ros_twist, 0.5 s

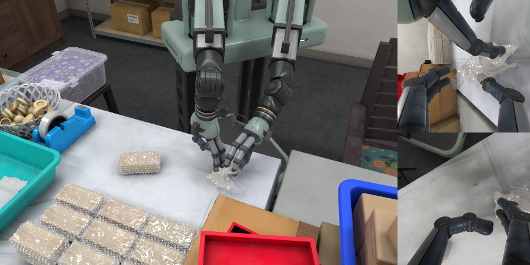R 454 -361 28, -10 -4 -99, 92 38 -11, 26, tips 0 26 100, 12 70 146, -12 69 146. L 571 -315 59, 44 -75 -50, -32 39 -86, 49, tips 0 33 146, 12 -32 147, -12 -33 147. Camera 1093 -623 692, -71 28 -65, 37 93 -1

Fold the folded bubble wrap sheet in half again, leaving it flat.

right_twist: {linear: {x: 0.000, y: 0.000, z: 0.000}, angular: {x: 0.00, y: 0.00, z: 0.00}}
right_gripper: {position: 0.026}
right_thumb: {thumb_x: 0.000, thumb_y: 0.000, thumb_z: 0.000}
right_index: {index_x: 0.000, index_y: 0.000, index_z: 0.000}
right_middle: {middle_x: 0.000, middle_y: 0.000, middle_z: 0.000}
left_twist: {linear: {x: 0.002, y: 0.002, z: -0.010}, angular: {x: -0.03, y: 0.03, z: 0.02}}
left_gripper: {position: 0.030}
left_thumb: {thumb_x: 0.000, thumb_y: -0.015, thumb_z: 0.000}
left_index: {index_x: 0.000, index_y: 0.014, index_z: 0.000}
left_middle: {middle_x: 0.000, middle_y: 0.017, middle_z: 0.000}
